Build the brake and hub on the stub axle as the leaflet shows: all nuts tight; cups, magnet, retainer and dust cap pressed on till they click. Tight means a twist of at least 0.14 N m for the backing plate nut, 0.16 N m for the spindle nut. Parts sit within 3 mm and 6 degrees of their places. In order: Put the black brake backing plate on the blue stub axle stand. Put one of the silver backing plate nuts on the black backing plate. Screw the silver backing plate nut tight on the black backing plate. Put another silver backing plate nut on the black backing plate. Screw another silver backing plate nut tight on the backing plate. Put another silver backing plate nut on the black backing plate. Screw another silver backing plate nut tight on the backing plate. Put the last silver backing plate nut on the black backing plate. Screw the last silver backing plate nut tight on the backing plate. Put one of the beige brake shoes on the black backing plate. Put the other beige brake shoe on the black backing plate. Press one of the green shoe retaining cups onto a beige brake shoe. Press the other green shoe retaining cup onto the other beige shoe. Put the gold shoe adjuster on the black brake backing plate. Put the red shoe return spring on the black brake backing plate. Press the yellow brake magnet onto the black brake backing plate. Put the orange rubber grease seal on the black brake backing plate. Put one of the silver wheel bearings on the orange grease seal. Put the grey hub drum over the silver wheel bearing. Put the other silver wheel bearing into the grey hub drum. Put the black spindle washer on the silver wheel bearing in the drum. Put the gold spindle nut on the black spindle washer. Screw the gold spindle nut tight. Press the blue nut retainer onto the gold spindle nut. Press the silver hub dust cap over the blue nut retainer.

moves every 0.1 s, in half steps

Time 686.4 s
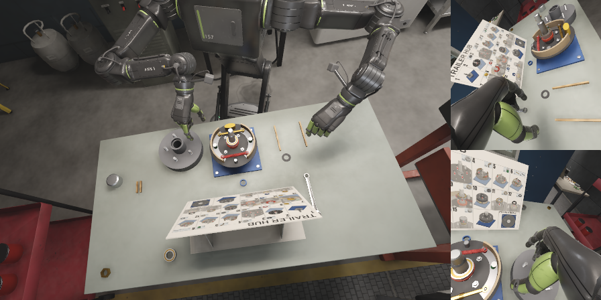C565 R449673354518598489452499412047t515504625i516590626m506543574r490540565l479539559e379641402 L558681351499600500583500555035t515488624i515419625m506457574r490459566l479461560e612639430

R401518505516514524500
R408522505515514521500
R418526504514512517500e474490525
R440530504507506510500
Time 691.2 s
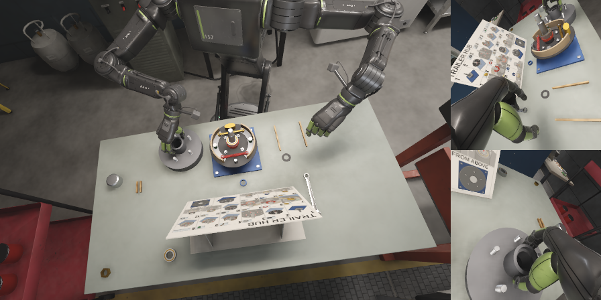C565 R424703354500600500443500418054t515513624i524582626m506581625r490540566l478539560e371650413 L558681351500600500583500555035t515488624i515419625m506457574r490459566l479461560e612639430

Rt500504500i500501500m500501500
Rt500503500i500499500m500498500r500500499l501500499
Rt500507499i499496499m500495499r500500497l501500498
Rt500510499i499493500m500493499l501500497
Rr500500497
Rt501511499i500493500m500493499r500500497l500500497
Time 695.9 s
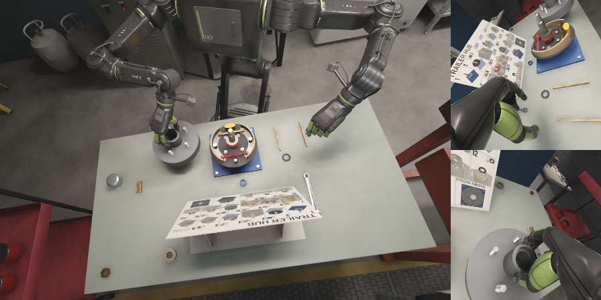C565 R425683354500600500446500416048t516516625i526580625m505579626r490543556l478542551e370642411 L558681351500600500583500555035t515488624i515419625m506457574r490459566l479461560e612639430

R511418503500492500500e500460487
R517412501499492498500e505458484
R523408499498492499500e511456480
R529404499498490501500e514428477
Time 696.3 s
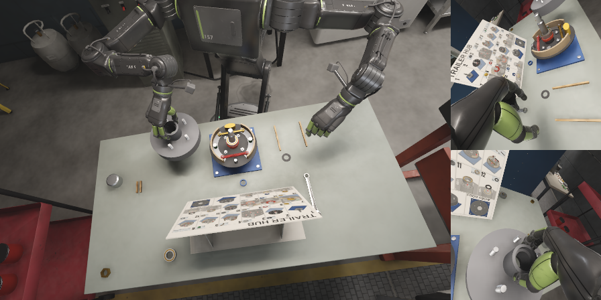C565 R429668354500600500452500412048t516516625i526580625m505579626r490543556l478542551e371635408 L558681351500600500584500555035t515488624i515419625m506457574r490459566l479461560e612639430

R535406500498490501500e516406478
R546408501498490499500e525408478
R557416501499490498500e535430472
R565424499498490499500e544432472
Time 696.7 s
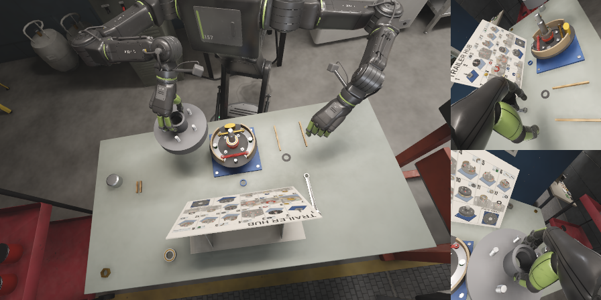C565 R440654354500600501458501409048t516516625i527580625m505579626r490543556l478542551e377618403 L558681351500600500583500555035t515488624i515419625m506457574r490459566l479461560e612639430

R570440497498490501500e551448468
R577454497498490501500e558458465
R577466497499490498500e560454471
R573476499499492498500e558458476
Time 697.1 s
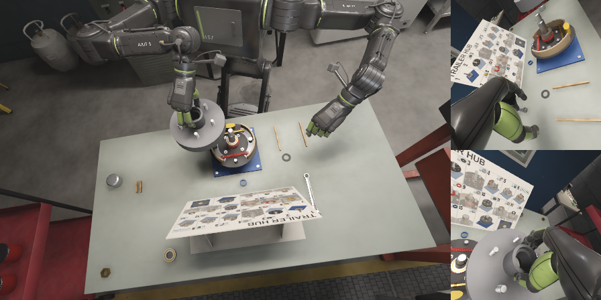C565 R456649352500600501465501406047t516517625i527580625m505579626r490543556l478542551e389609396 L558682351500600500583500555035t515488624i515419625m506457574r490459566l479461560e612639430

R569480500498492499500e558474476
R565482499498492499500e556486477
R556482499498494499500e550490480
R550482499498494501500e547490483
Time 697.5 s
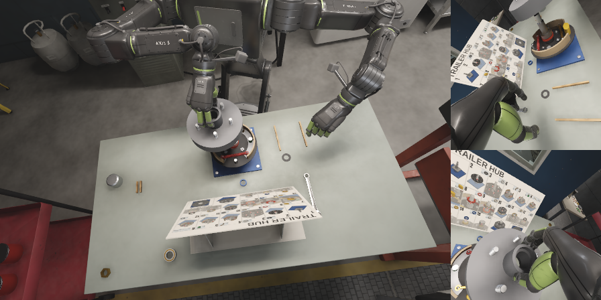C565 R470649352500600500470500405047t516516625i527580625m505579626r490543556l478542551e400606391 L558682351500600500583500555035t515488624i515419625m506457574r490459566l479461560e612639430

R544484501e541496485
R538484501499498498500e536494489
R532486501499498498500e531492493
R524484503e525494494
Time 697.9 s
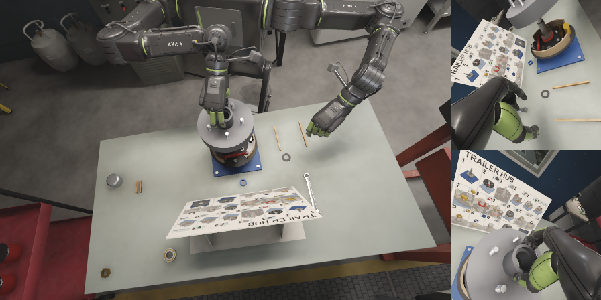C565 R479649351500600500472500404047t516517625i527580625m505579626r490543556l478542551e408606389 L558682351500600500583500555035t515488624i515419625m506457574r490459566l479461560e612639430

R516484504e520494496
R509482503e514494498
R503482503e508494500
Re504494501
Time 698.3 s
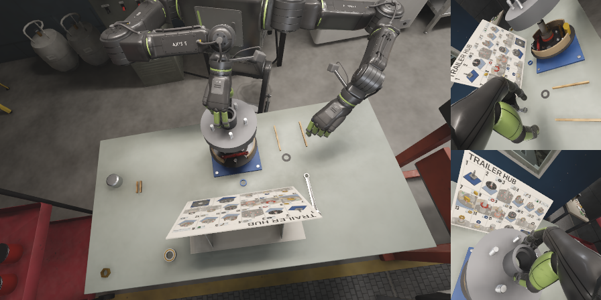C565 R481649351500600500472500404047t516517625i527580625m505579626r490543556l478542551e411606388 L558682351500600500583500555035t515488624i515419625m506457574r490459566l479461560e612639430

Re504494501
Re504494501
Re504494501
Re504494501
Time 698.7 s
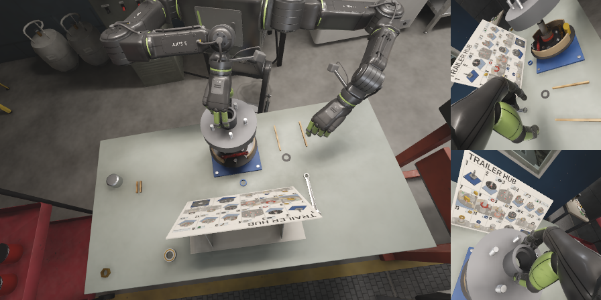C565 R481649351500600500472500404047t516517625i527580625m505579626r490543556l478542551e411606388 L558681351500600500584500555035t515488624i515419625m506457574r490459566l479461560e612639430

R499482504e504494501
Re504492501
R500482506
hold
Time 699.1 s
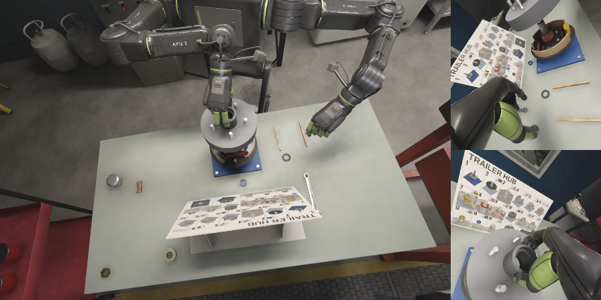C565 R481649351500600500472500404047t516517625i527580625m505579626r490543556l478542551e411606388 L558681351500600500583500555035t515488624i515419625m506457574r490459566l479461560e612639430

R499482504
hold
hold
R497486505
R497494503e502500499
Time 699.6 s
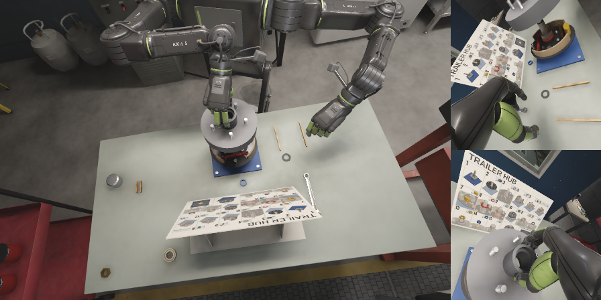C565 R481649351500600500472500404047t516517625i527580625m505579626r490543556l478542551e411606388 L558682351500600500583500555035t515488624i515419625m506457574r490459566l479461560e612639430

R497508503e501508498
R497518503e499516496
R497530505e501518496
R499538502e503520495
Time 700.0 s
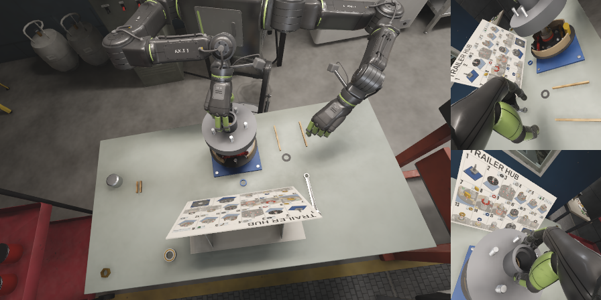C565 R480657351500600500472500404047t516517625i527580625m505579626r490543556l478542551e411610387 L558682351500600500583500555035t515488624i515419625m506457574r490459566l479461560e612639430

R499544504e505524494
R499542504e505526494
R500534506e503524495
R499522504e505514496
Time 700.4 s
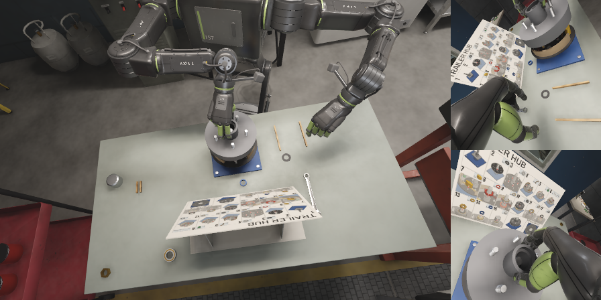C565 R480670351500600500472500404047t516517625i527580625m505579626r490543556l478542551e411617386 L558681351499600500583500555035t515488624i515419625m506457574r490459566l479461560e612639430

R499508504e506504498
R499498502e504502499
R499488504e502500499
Re502496499
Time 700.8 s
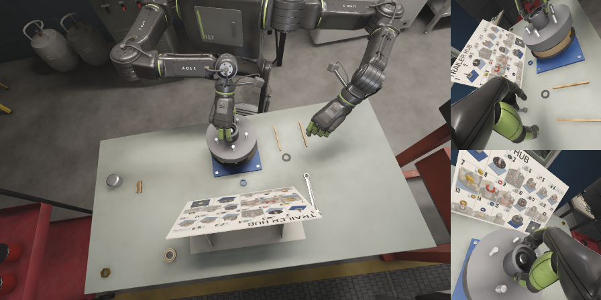C565 R480674351500600500472500404047t516517625i527580625m505579626r490543556l478542551e411619385 L558681351499600500583500555035t515488624i515419625m506457574r490459566l479461560e612639430

Re504490501
hold
hold
R501490502
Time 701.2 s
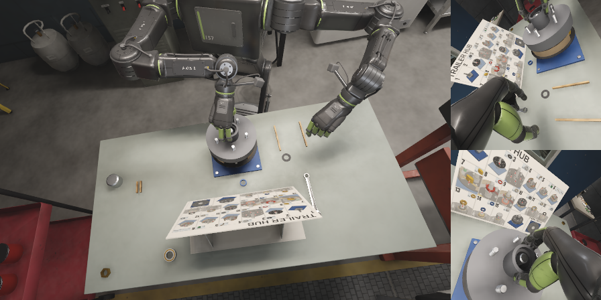C565 R480674351500600500472500404047t516517625i527580625m505579626r490543556l478542551e411618385 L558681351499600500583500555035t515488624i515419625m506457574r490459566l479461560e612639430

R502502499
R500510500
R499508502e508508498
R499498504e504502499
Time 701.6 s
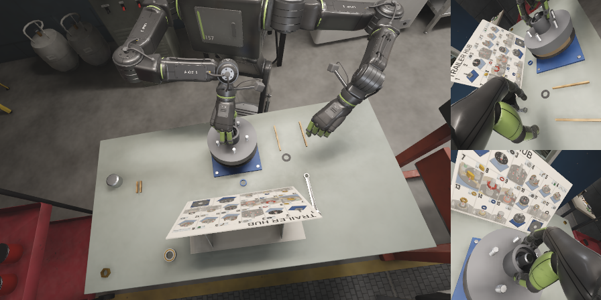C565 R481679350500600500472500404047t516517625i527580625m505579626r490543556l478542551e411621385 L558682351500600500583500555035t515488624i515419625m506457574r490459566l479461560e612639430

Re502498499
Re500496500
Re500494500
Re502494499
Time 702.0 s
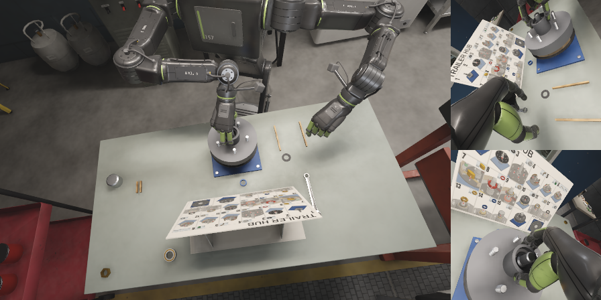C565 R481679350500600500472500404047t516517625i527580625m505579626r490543556l478542551e411622385 L558682351500600500584500555035t515488624i515419625m506457574r490459566l479461560e612639430

Re506492500
Re507490502 Le499506496
hold
hold
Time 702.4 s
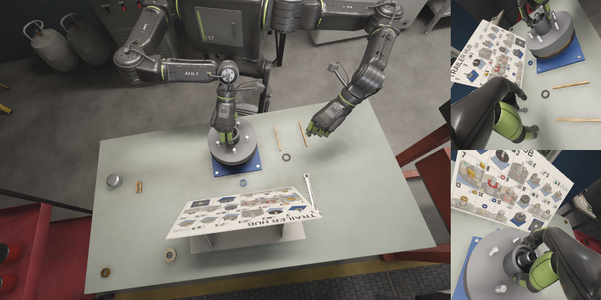C565 R481679350500600500472500404047t516517625i527580625m505579626r490543556l478542551e412621385 L558681351499600500583501555035t515488624i515419625m506457574r490459566l479461560e612639430

R495492504
R495502506e502504499
R495506506e504508499
R499504504e504504499
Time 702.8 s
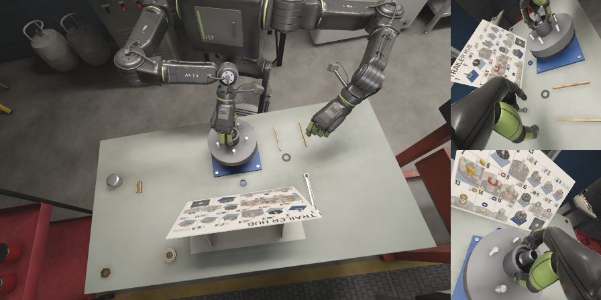C565 R480682350500600500472500404047t516517625i527580625m505579626r490543556l478542551e411623385 L558681351500600500583500555035t515488624i515419625m506457574r490459566l479461560e612639430

R499496504e504504499
Re502500499
Re502500499
Re502500499
